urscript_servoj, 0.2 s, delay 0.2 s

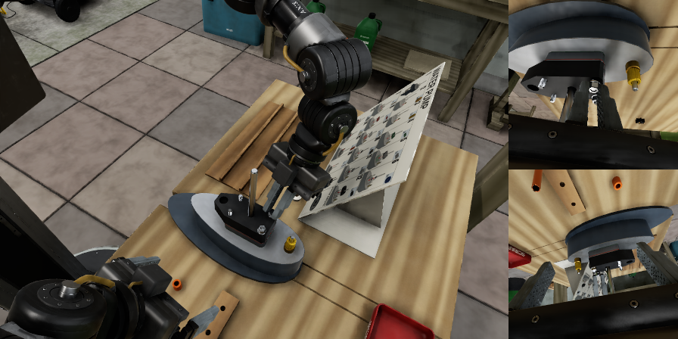R joints 86 27 -98 118 -47 -17 100, 468 -8 992, 17 56 -81, -96 29 0, 110. L joints 88 32 -102 77 -67 27 21, 552 201 948, -21 -41 -89, 89 -46 0, 12. Torso joints 799. Base. Camera 602 -128 1468, -18 61 -77, 94 34 5
servoj([1.4973, 0.4645, -1.7085, 2.0616, -0.8251, -0.2978, 1.7505]) # right
rq_move(0) # right
servoj([1.5272, 0.5558, -1.7825, 1.3513, -1.1684, 0.4697, 0.3624]) # left
rq_move(227) # left
set_torso([0.799])
set_base([0.000, 0.000, 0.0000])

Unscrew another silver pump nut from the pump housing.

servoj([1.4973, 0.4668, -1.7083, 2.0619, -0.8243, -0.2968, 1.7490]) # right
servoj([1.4563, 0.6617, -1.6568, 1.5113, -1.1012, 0.3000, 0.6926]) # left
rq_move(255) # left
set_base([0.000, 0.000, 0.0003])
